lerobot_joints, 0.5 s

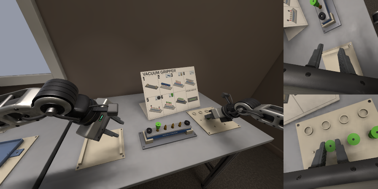R joints 46 80 -56 93 -107 45 14, 514 -466 31, 60 2 -80, 4 -100 1, 22. L joints 83 46 -73 131 -101 74 -36, 377 51 154, 29 -44 -85, -79 40 -48, 36. Torso joints 397. Base. Camera 130 -10 435, 86 -10 -50, -11 -99 0
{"right_j1.pos": 45.8, "right_j2.pos": 79.5, "right_j3.pos": -56.3, "right_j4.pos": 93.5, "right_j5.pos": -106.8, "right_j6.pos": 44.6, "right_j7.pos": 14.0, "right_grip.pos": 20, "left_j1.pos": 82.8, "left_j2.pos": 45.8, "left_j3.pos": -73.0, "left_j4.pos": 130.6, "left_j5.pos": -100.9, "left_j6.pos": 73.7, "left_j7.pos": -35.7, "left_grip.pos": 33, "t1.pos": 396.7, "forward.pos": 0.0, "left.pos": 0.0, "turn_left.pos": 0.0}

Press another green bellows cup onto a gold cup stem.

{"right_j1.pos": 47.6, "right_j2.pos": 81.5, "right_j3.pos": -53.9, "right_j4.pos": 103.7, "right_j5.pos": -99.0, "right_j6.pos": 48.6, "right_j7.pos": 3.3, "right_grip.pos": 0, "left_j1.pos": 82.8, "left_j2.pos": 45.8, "left_j3.pos": -73.0, "left_j4.pos": 130.6, "left_j5.pos": -100.9, "left_j6.pos": 73.7, "left_j7.pos": -35.7, "left_grip.pos": 33, "t1.pos": 396.8, "forward.pos": 0.0, "left.pos": 0.0, "turn_left.pos": 0.0}
